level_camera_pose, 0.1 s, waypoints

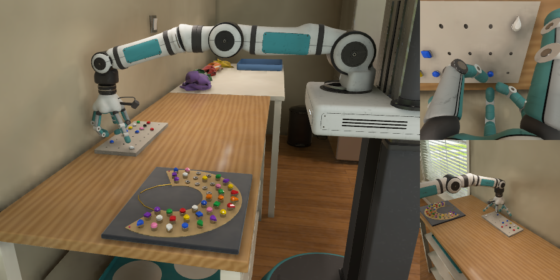R -350 400 1156, -3 100 0, -91 -3 -41, 21, tips 0 -19 132, 113 -36 129, 11 15 133, -11 15 133, -112 -36 130. Base. Camera 444, 0 34 94, 100 1 0
R413600539497600500409497459021t500500500i500500500m500500500r500500500l500500500 B500500500

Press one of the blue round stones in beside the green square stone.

R412600539498600500409498459022m499499500r500499501
